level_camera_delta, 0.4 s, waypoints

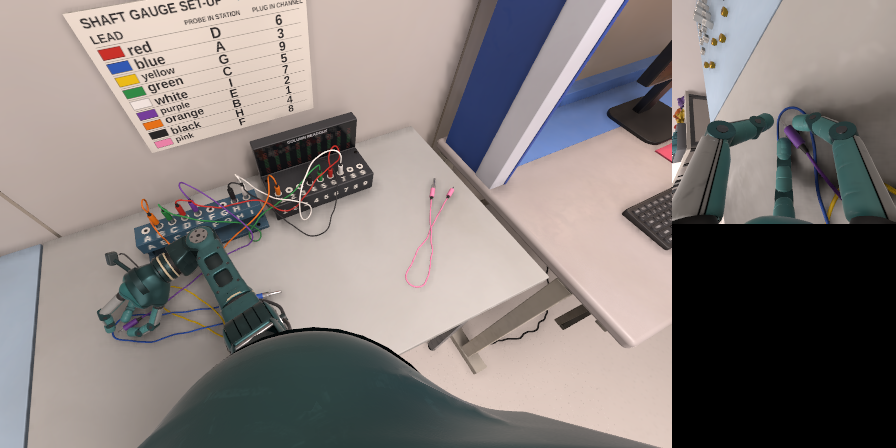R -455 678 202, -59 64 -49, 49 77 41, 26, tips 0 -23 153, 18 10 152, -18 10 152. Base. Camera 1558, 0 83 56, 100 0 0

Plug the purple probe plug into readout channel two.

R510504508500500499505i504502501m498501501 B500500500
